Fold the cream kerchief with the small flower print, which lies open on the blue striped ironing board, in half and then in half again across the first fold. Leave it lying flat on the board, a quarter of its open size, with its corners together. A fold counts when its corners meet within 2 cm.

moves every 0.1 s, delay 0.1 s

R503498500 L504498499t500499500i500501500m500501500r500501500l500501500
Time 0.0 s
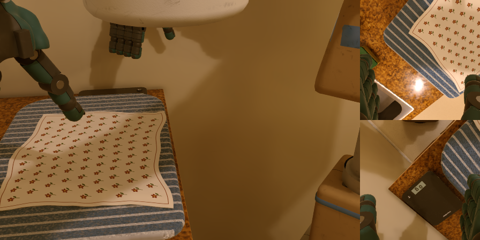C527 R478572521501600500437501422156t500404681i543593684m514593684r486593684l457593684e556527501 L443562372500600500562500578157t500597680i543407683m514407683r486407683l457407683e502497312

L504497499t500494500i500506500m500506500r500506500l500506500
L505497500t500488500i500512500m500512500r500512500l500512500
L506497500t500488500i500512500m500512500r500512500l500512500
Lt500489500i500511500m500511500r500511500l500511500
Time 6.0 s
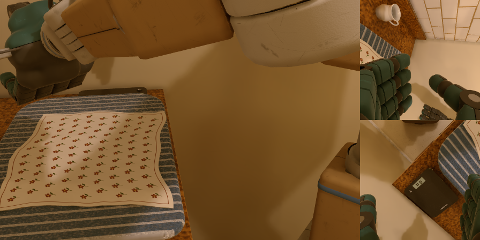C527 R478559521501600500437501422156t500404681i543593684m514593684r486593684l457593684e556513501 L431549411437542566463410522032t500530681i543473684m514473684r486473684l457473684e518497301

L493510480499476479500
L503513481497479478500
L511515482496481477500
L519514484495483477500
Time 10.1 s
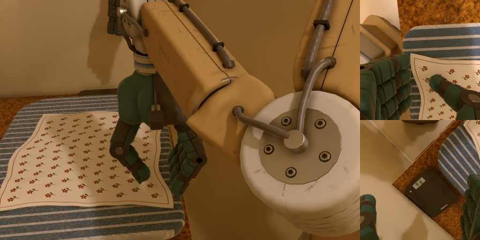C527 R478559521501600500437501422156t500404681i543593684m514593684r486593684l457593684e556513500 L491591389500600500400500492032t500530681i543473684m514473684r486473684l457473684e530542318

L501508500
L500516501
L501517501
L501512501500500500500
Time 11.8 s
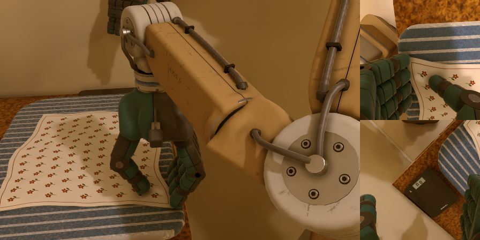C527 R478559521501600500437501422156t500404681i543593684m514593684r486593684l457593684e556513500 L490598390499600500400499492031t500529680i543472684m514472684r486472684l457472684e536548322

L500502499t500496501i500505500m500505500r500505500l500505500
L499502499t500496500i500505500m500505500r500505500l500505500
L499502499t500496500i500505500m500505500r500505500l500505500
L500502499t500496500i500505500m500505500r500505500l500505500
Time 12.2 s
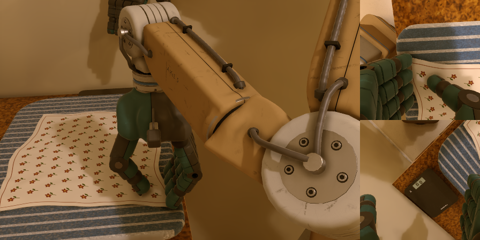C527 R478559521501600500437501422156t500404681i543593684m514593684r486593684l457593684e556512500 L489598390499600500400499492023t500525680i543477684m514477684r486477684l457477684e535548322

L500502499i500505500m500505500r500505500l500505500
L500502499t500497501i500505500m500505500r500505500l500505500
L499502499t500497501i500505500m500505500r500505500l500505500
L499502499t500497501i500505500m500505500r500505500l500505500
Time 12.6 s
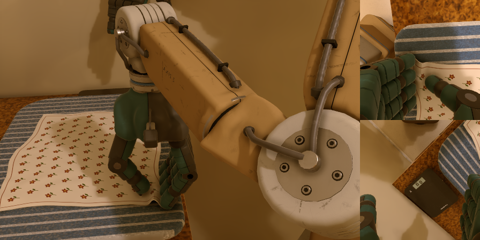C527 R478559521501600500437501422156t500404681i543593684m514593684r486593684l457593684e556513500 L488598389500600500400500492013t500522680i543483684m514483684r486483684l457483684e534547322

L499502499t500497501i500505500m500505500r500505500l500505500
L500502499t500497501i500505500m500505500r500505500l500505500
L500502499t500497501i500505500m500505500r500505500l500505500
L500502499t500497501i500505500m500505500r500505500l500505500
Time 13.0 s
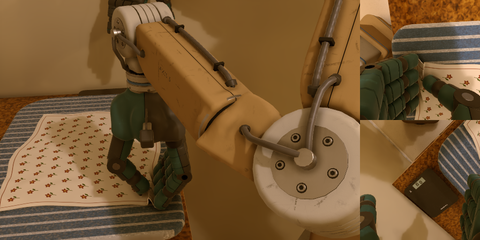C527 R478559521501600500437501422156t500404681i543593684m514593684r486593684l457593684e556513500 L487598389500600500400500492003t500517680i543489684m514489684r486489684l457489684e533547322

L500502499t500497501i500505500m500505500r500505500l500505500
Lt500497501i500505500m500505500r500505500l500505500
Lt500497501i500505500m500505500r500505500l500505500
Lt500497499i500502499m500502499r500502499l500502499
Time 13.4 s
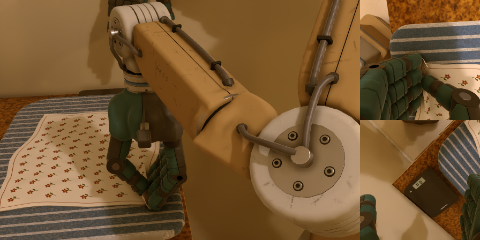C527 R478559521501600500437501422156t500404681i543593684m514593684r486593684l457593684e556513500 L486598389500600500400500492000t500515680i543493684m514493684r486493684l457493684e533547322

Lt500487494i500506497m500506497r500506497l500506497
Lt500478489i500510495m500510495r500510495l500510495
Lt500476488i500511495m500511495r500511495l500511495
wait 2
L499495499
L495486499
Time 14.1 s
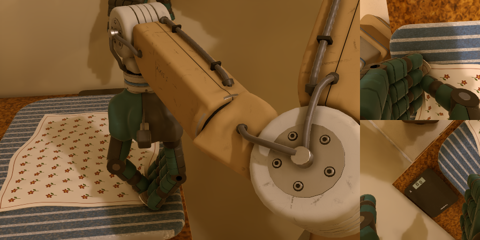C527 R478559521501600500437501422156t500404681i543593684m514593684r486593684l457593684e556513500 L485597389500600500400500492000t500513679i543494683m514494683r486494683l457494683e532546322

L490476499
L486469499
L481466499
L477467499
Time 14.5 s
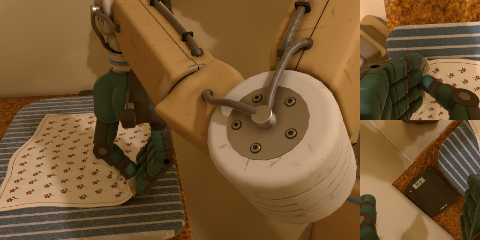C527 R478559521501600500437501422156t500404681i543593684m514593684r486593684l457593684e556513500 L479586389500600500400500492000t500513679i543494683m514494683r486494683l457494683e520533318

L473472498
L469478497
L465486497
L464493497
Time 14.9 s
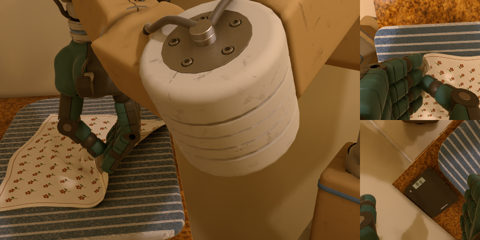C527 R478559521501600500437501422156t500404681i543593684m514593684r486593684l457593684e556513500 L463577387501600500400501492000t500513679i543494683m514494683r486494683l457494683e509523318

L467503498502500501500
L471511498505500502500
L477514499511500502500
R504498499 L483513498515500502500
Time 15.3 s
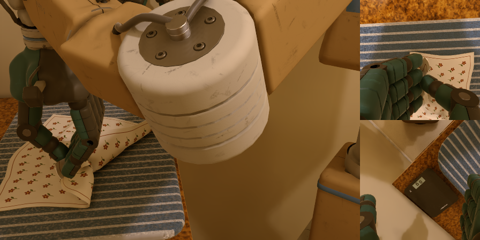C527 R478559521501600500437501422156t500404681i543593684m514593684r486593684l457593684e556513500 L451581387501600508400502492000t500513679i543494683m514494683r486494683l457494683e507522320

L489509498514500503500
L493506499511500503500
L497503500
hold
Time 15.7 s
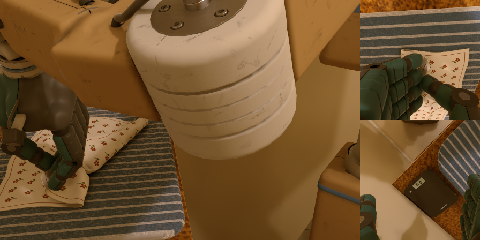C527 R478559520501600500437501422156t500404681i543593684m514593684r486593684l457593684e556513501 L447585387498597524400500493000t500513679i543494683m514494683r486494683l457494683e510518315

hold
hold
hold
hold
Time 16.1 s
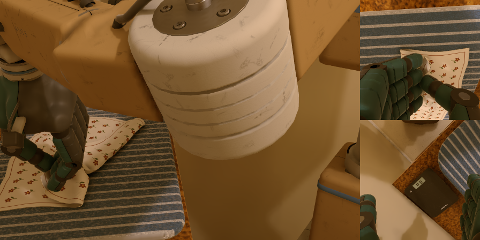C527 R478559521501600500437501422156t500404681i543593684m514593684r486593684l457593684e556513501 L447585387498597524400500492000t500513679i543494683m514494683r486494683l457494683e510518315

L502498498
hold
hold
hold
